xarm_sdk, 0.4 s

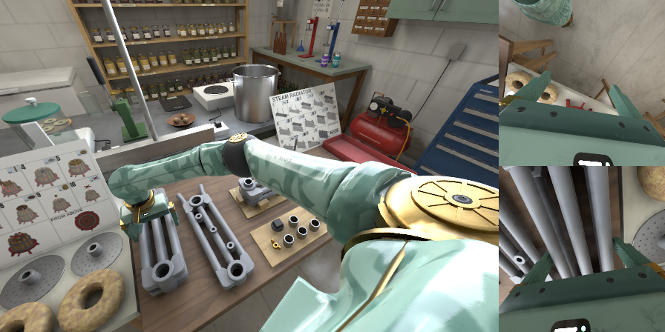R 573 -98 41, 0 0 -100, 31 95 0, 110. L 298 399 289, -1 -1 -100, -1 100 -1, 110. Base. Head -46 40. Camera 137 -61 579, 53 -55 -65, -72 -69 0
right.set_servo_cartesian([573.0, -97.9, 41.2, 179.8, -0.3, 161.9])
right.set_gripper_position(850)
left.set_servo_cartesian([298.2, 399.0, 289.2, -179.6, -0.3, -179.5])
left.set_gripper_position(850)
base.move(0.0, 0.0, 0.0)
head.move(-46.1, 40.4)

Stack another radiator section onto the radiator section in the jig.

right.set_servo_cartesian([572.3, -98.8, 49.7, 179.9, -0.3, 161.4])
right.set_gripper_position(657)
left.set_servo_cartesian([298.2, 398.8, 289.3, -179.6, -0.3, -179.5])
